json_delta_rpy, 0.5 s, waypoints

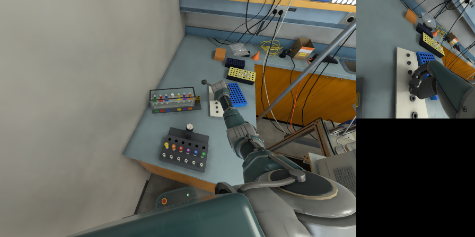R 657 -421 39, 3 -2 -100, 67 -74 4, 20, tips 16 30 125, 23 66 125, 4 63 123, -10 41 66, -22 39 60. Base. Head -13 58. Camera 122 -20 737, 51 -11 -85, -22 -98 0

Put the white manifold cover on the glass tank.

{"arm": {"position": {"x": -0.2, "y": -0.4, "z": 17.7}, "grip": 0.04, "thumb": {"thumb_x": 0.7, "thumb_y": 25.8, "thumb_z": -7.9}, "index": {"index_x": -1.0, "index_y": -12.0, "index_z": -4.0}, "middle": {"middle_x": 1.0, "middle_y": -11.0, "middle_z": -6.0}, "ring": {"ring_x": 0.0, "ring_y": 0.0, "ring_z": -0.6}, "little": {"little_x": 0.5, "little_y": -0.8, "little_z": -0.7}}, "base": {"forward": 0.0, "left": 0.1, "turn_left": 0.0}, "head": {"pan": -0.1, "tilt": 0.0}}
